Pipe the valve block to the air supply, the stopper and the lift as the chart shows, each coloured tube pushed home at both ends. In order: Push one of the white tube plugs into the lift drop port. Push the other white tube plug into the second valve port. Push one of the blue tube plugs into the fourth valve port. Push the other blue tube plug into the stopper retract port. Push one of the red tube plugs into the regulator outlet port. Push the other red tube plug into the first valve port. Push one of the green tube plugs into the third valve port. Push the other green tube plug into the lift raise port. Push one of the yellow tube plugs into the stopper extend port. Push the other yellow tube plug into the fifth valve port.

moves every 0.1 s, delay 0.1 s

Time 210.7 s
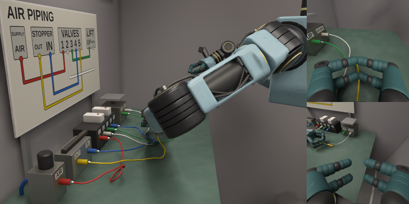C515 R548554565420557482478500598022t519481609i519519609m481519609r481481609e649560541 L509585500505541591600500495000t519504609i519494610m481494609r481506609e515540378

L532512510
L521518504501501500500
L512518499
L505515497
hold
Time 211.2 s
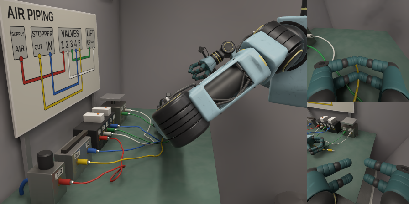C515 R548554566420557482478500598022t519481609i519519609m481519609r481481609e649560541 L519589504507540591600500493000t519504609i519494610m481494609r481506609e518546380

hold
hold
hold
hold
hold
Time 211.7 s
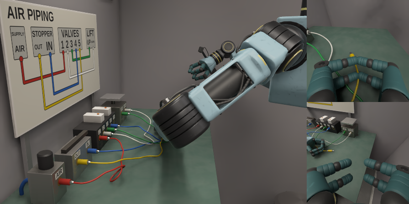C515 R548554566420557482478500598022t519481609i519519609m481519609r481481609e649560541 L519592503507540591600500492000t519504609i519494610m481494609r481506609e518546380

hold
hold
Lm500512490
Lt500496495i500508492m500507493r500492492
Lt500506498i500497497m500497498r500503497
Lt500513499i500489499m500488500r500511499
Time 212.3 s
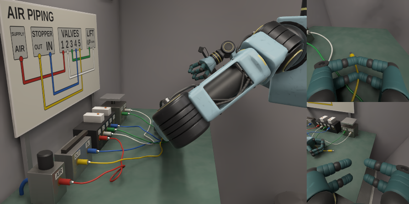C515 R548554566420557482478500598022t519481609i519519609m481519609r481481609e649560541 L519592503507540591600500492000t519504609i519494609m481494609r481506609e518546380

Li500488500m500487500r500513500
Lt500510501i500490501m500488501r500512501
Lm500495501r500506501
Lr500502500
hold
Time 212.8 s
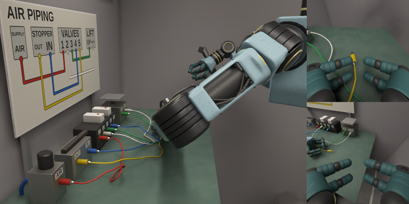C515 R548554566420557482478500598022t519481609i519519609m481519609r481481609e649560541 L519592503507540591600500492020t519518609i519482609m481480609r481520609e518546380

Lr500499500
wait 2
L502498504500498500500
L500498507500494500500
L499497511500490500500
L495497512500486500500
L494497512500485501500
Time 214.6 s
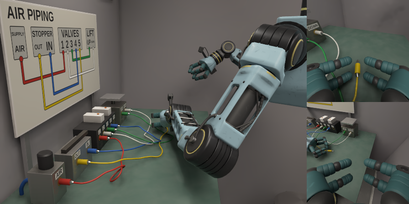C515 R548554566420557482478500598022t519481609i519519609m481519609r481481609e649560541 L516590510485541590599500516022t519519609i519481609m481481609r481519609e535566384

hold
hold
hold
L500504501500501500500
L499507502500502500500
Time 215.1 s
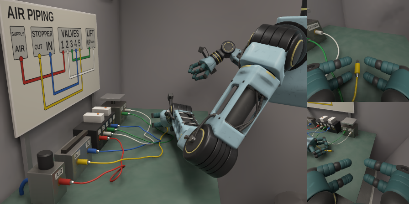C515 R548554566420557482478500598022t519481609i519519609m481519609r481481609e649560541 L517590510485541590599500517022t519519609i519481609m481481609r481519609e535566384

L498509502500503500500
L498508501
hold
hold
hold
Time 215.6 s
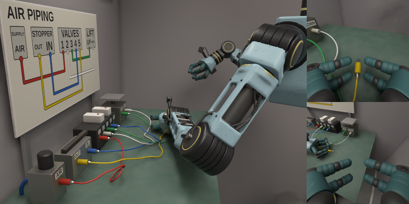C515 R548554566420557482478500598022t519481609i519519609m481519609r481481609e649560541 L516593511487541590599500514022t519519609i519481609m481481609r481519609e533565385

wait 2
Lt500509503i500491503m500490503r500510503
L501501499m500488503r500512504
Lm500487504r500513504
Lm500489503r500511503
Lr500510503
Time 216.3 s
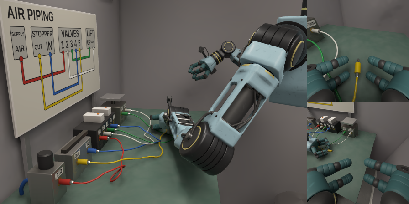C515 R548554565420557482478500598022t519481609i519519609m481519609r481481609e649560541 L516592511487541590599500514038t519527612i519473612m481473611r481527611e533564385

hold
Lm500493502
Lm500493502
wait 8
L500500500t500491497i500509497m500507497r500493498
L500498500m500509497r500491497
Lt500491498i500509498
Lt500494499i500506499m500508498r500492498
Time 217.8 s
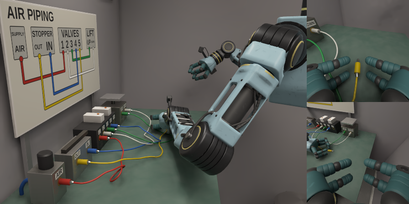C515 R548554566420557482478500598022t519481609i519519609m481519609r481481609e649560541 L516592511487541590599500514023t519519609i519480609m481479610r481522610e533564385

L501498499i500504500m500506499r500494499
Lt500498499i500504498m500504498r500496498
Lt500499500i500502500m500503500r500497500
hold
hold
hold
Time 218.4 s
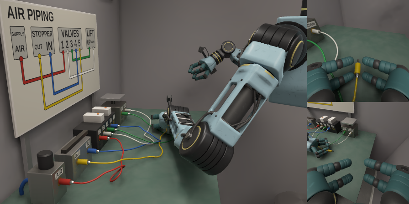C515 R548554566420557482478500598022t519481609i519519609m481519609r481481609e649560541 L516592511487541590599500514014t519515609i519485609m481485609r481515609e533564385

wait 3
L501501499500503500500
L500502499500504500500
L499503499500505500500
L499503499500505500500
hold
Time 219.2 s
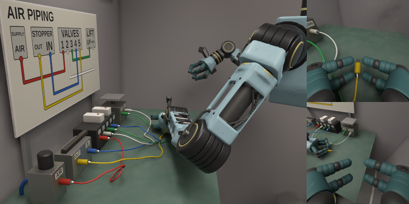C515 R548554566420557482478500598022t519481609i519519609m481519609r481481609e649560541 L516592511491541591599500510014t519515609i519485609m481485609r481515609e529562385

hold
hold
Lr500500499
Lm500499500
hold
Lt500506500i500494500m500493500r500505499
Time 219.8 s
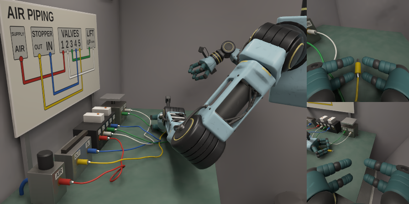C515 R548554566420557482478500598022t519481609i519519609m481519609r481481609e649560541 L516593511493541591600500508014t519515609i519485609m481485609r481516609e528561385

Lt500513503i500487503m500484503r500514503
Lm500482504r500516504
Lm500483504r500516504
Lm500487503r500512503
Lm500489502r500510502
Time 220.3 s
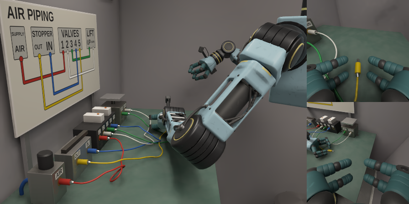C515 R548554565420557482478500598022t519481609i519519609m481519609r481481609e649560541 L516592511493541591600500508039t519528612i519472612m481472612r481527612e528560385

Lr500510502
hold
hold
Lr500510502
Lm500489501
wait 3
Lm500490501
hold
hold
L501500500t500491497i500509497m500507498r500493498
L501498500m500509497r500491497
Lt500491498i500509497
L501497499501500500500t500494500i500506499m500508498r500492498
L501498499t500496500i500505500m500506499r500494499
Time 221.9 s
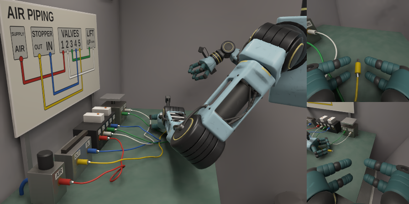C515 R548554566420557482478500598022t519481609i519519609m481519609r481481609e649560541 L516592511493541591600500508021t519518609i519481609m481479610r481521610e528560385

Lt500498499i500504498m500504498r500496498
Lt500499500i500502500m500503500r500497500
hold
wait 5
L501501499500501500500
L500503499500502500500
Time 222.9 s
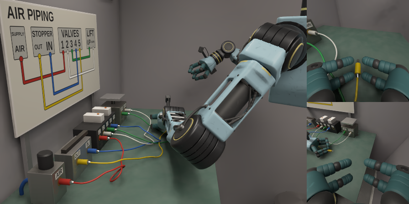C515 R548554566420557482478500598022t519481609i519519609m481519609r481481609e649560541 L516592511493540591600500508014t519515609i519485609m481485609r481515609e528560385

L500503499500503500500
L499503499
hold
hold
hold
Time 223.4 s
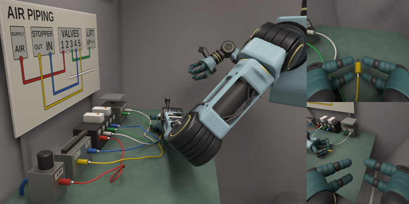C515 R548554565420557482478500598022t519481609i519519609m481519609r481481609e649560541 L516593511495540591600500505014t519515609i519485609m481485609r481515609e526558385

Lm500499500
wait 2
L500500499t500495500i500505500m500505500r500495500
hold
L500499499t500495500i500505500r500495500
Lt500495500i500505500m500505500r500494500
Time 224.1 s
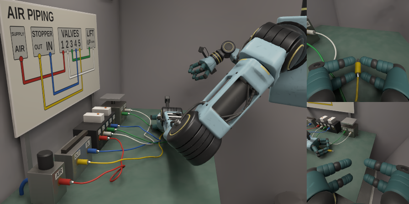C515 R548554566420557482478500598022t519481609i519519609m481519609r481481609e649560541 L516592511496541591600500505005t519510609i519489609m481489609r481512610e526558385

Lt500495500i500505500m500505500r500494500
Lt500495500i500505500m500505500r500494500
Lt500495499i500505500m500500499r500500499
Lt500494499i500505499
L501500500i500506499
Li500507498
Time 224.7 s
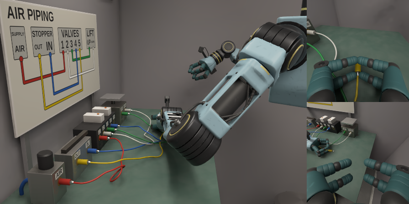C515 R548554566420557482478500598022t519481609i519519609m481519609r481481609e649560541 L516592511495541591600500505000t519505611i519493611m481490610r481510610e526558385

Lt500497496i500506495m500505497r500495497
Lt500494493i500510491m500509494r500490494
Lt500491491i500514487m500513491r500486491
L501498499t500490491i500514487m500514489r500486489
L500492499500499500500t500491492i500514488m500514489r500486489
L500483500500497500500t500491493
L499471499500493500500
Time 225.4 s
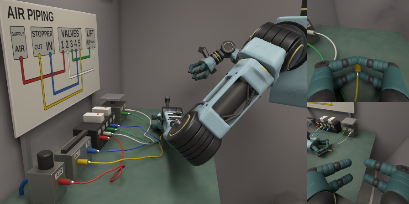C515 R548554566420557482478500598022t519481609i519519609m481519609r481481609e649560541 L516592511495541591600500505000t519504609i519494610m481490610r481509610e526559385

L497462498501489500500
L493459495501484500500
L487460493502480501500
L482467490503477501500e528523505
L479474488504475501500e531524508
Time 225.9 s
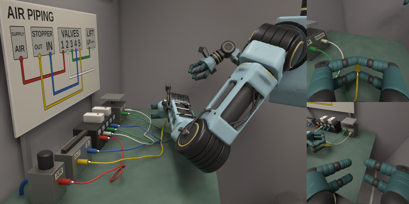C515 R548554566420557482478500598022t519481609i519519609m481519609r481481609e649560541 L513578510480540590598500521000t519504609i519494610m481490610r481509610e534565385

L477482487504474502500e534524510
L477487486503474502500
L477491485503474502500
L477493485502474501500
L477496485502473501500
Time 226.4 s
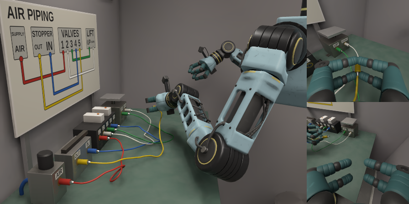C515 R548554566420557482478500598022t519481609i519519609m481519609r481481609e649560541 L504572505452536580586500551000t519504609i519494610m481490610r481509610e546573389

L477497485501473501500
L477499485500473500500e528512528
L478500485499474500500e523509529
L478502485499474499500e518507530
L478503485498474498500
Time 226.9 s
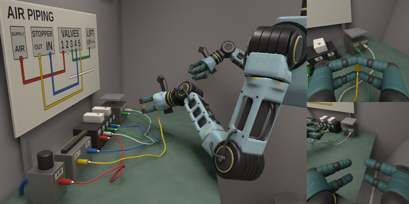C515 R548554566420557482478500598022t519481609i519519609m481519609r481481609e649560541 L494571499428535560564500577000t519504609i519494610m481490610r481509610e556578398

L478505486498474498500
L478507486498475497500
L479511488499476497500
L480514489499477498500
L482518492499479498500
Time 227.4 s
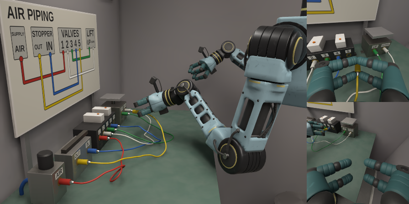C515 R548554566420557482478500598022t519481609i519519609m481519609r481481609e649560541 L485574493414539533536499593000t519504609i519494610m481490610r481509610e561579410

L484520494499482499500
L486521497499486499500
L489520498500490500500
L493515498500494500500
L496509499
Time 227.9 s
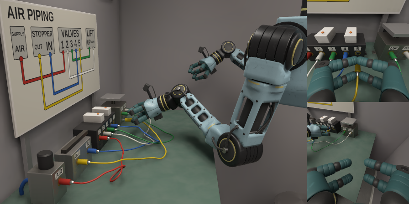C515 R548554566420557482478500598022t519481609i519519609m481519609r481481609e649560541 L479581491410541514516500599000t519504609i519494610m481490610r481509610e562578417

L498504499500498500500
hold
L500500499
hold
hold
